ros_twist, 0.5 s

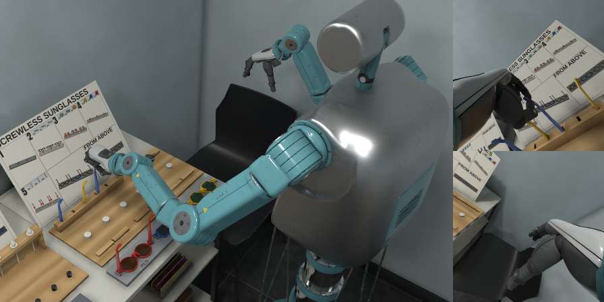R 485 -201 309, 0 0 -100, 100 0 0, 96, tips 15 -12 123, 21 106 124, 4 106 125. L 642 360 160, 48 8 -87, -85 -18 -49, 0, tips 18 -35 106, 19 -53 108, 7 -43 67. Base. Camera -411 990 1264, 49 -58 -65, -72 -69 7

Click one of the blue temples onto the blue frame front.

right_twist: {linear: {x: 0.000, y: 0.000, z: 0.000}, angular: {x: 0.00, y: 0.00, z: 0.00}}
right_gripper: {position: 0.096}
right_thumb: {thumb_x: 0.000, thumb_y: 0.000, thumb_z: 0.000}
right_index: {index_x: 0.000, index_y: 0.000, index_z: 0.000}
right_middle: {middle_x: 0.000, middle_y: 0.000, middle_z: 0.000}
left_twist: {linear: {x: -0.004, y: 0.000, z: 0.007}, angular: {x: 0.00, y: 0.00, z: 0.00}}
left_gripper: {position: 0.000}
left_thumb: {thumb_x: 0.000, thumb_y: 0.000, thumb_z: 0.000}
left_index: {index_x: 0.000, index_y: 0.000, index_z: 0.000}
left_middle: {middle_x: 0.000, middle_y: -0.002, middle_z: -0.008}
cmd_vel: {linear: {x: 0.000, y: 0.000}, angular: {z: 0.000}}
